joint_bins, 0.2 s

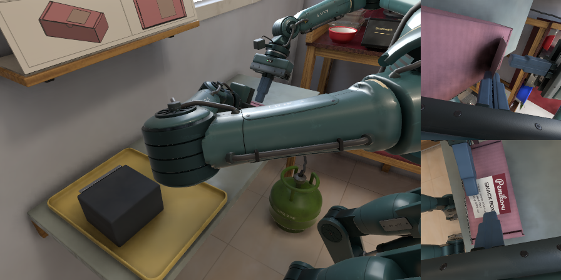R joints 97 37 -109 101 -66 47 -39, 454 -39 96, -1 55 -84, 100 2 0, 0. L joints 79 46 -99 103 -45 35 -158, 430 24 85, -5 -85 -52, 3 -52 85, 0. Torso joints 329. Base. Camera 68 621 475, 54 -61 -58, -76 -65 -2

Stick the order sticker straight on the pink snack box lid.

127 124 127 127 125 125 131 1 127 128 128 127 128 129 126 0 128 128 128 128
